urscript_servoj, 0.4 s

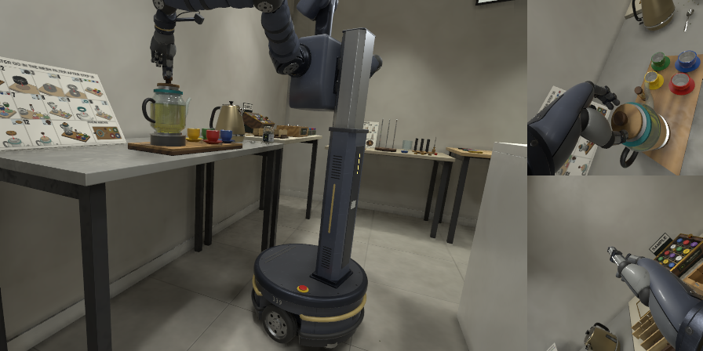R joints 30 115 -70 87 53 76 133, 389 -547 1170, 36 93 8, 90 -37 23, 0, tips 64 96 80, 23 80 105, 5 84 111, -13 79 106, -32 68 91. L joints 58 122 -62 100 136 -64 -55, 310 566 1060, 0 0 -100, -88 48 0, 48, tips 15 -15 125, 24 -79 125, 6 -78 126, -10 -41 65, -22 -40 58. Torso joints 668. Base. Camera -601 1156 931, 61 -77 -19, -77 -63 7
servoj([0.5239, 2.0087, -1.2284, 1.5135, 0.9237, 1.3270, 2.3279]) # right
rq_move(255) # right
set_thumb([0.064, 0.096, 0.080]) # right
set_index([0.023, 0.080, 0.105]) # right
set_middle([0.005, 0.084, 0.111]) # right
set_ring([-0.013, 0.079, 0.106]) # right
set_little([-0.032, 0.068, 0.091]) # right
servoj([1.0119, 2.1354, -1.0768, 1.7429, 2.3770, -1.1161, -0.9638]) # left
rq_move(127) # left
set_thumb([0.015, -0.015, 0.125]) # left
set_index([0.024, -0.079, 0.125]) # left
set_middle([0.006, -0.078, 0.126]) # left
set_ring([-0.010, -0.041, 0.065]) # left
set_little([-0.022, -0.040, 0.058]) # left
set_torso([0.668])
set_base([0.000, 0.000, 0.0000])

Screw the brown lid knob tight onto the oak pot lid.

servoj([0.5232, 2.0077, -1.2254, 1.5118, 0.9226, 1.3253, 2.3303]) # right
set_thumb([0.065, 0.096, 0.080]) # right
set_middle([0.005, 0.084, 0.112]) # right
set_ring([-0.013, 0.078, 0.106]) # right
servoj([0.6555, 2.4308, -1.0229, 2.0415, 2.2176, -0.5292, -0.1412]) # left
rq_move(125) # left
set_ring([-0.010, -0.040, 0.065]) # left
set_little([-0.021, -0.039, 0.059]) # left
